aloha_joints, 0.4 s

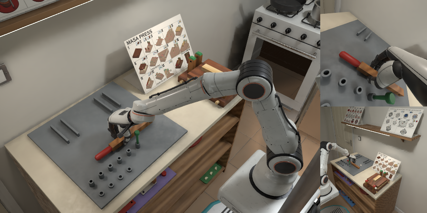R joints -32 23 104 -51 29 57, 640 304 38, 0 0 -100, 100 6 0, 24, tips 22 44 176, 33 89 178, 9 89 178, -14 60 80, -31 59 73. Torso joints 480. Base. Camera -72 761 1070, 51 -50 -71, -70 -72 1
[-0.552, 0.406, 1.824, -0.883, 0.502, 0.988, 0.18, 0.022, 0.044, 0.176, 0.033, 0.089, 0.178, 0.009, 0.089, 0.178, -0.014, 0.060, 0.080, -0.031, 0.059, 0.073, 0.480, 0.000, 0.000, 0.000]

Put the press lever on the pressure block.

[-0.553, 0.365, 1.805, -0.819, 0.555, 0.888, 0.07, 0.024, 0.069, 0.168, 0.032, 0.077, 0.174, 0.008, 0.076, 0.173, -0.015, 0.061, 0.079, -0.031, 0.059, 0.073, 0.480, 0.000, 0.000, 0.000]
